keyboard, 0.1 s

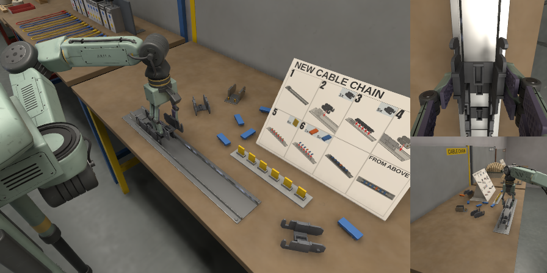R -146 541 669, 0 100 0, -75 0 -66, 57. Base. Camera 643, -2 67 74, 100 4 0

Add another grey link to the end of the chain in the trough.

> x9 B 0 -4 0.0
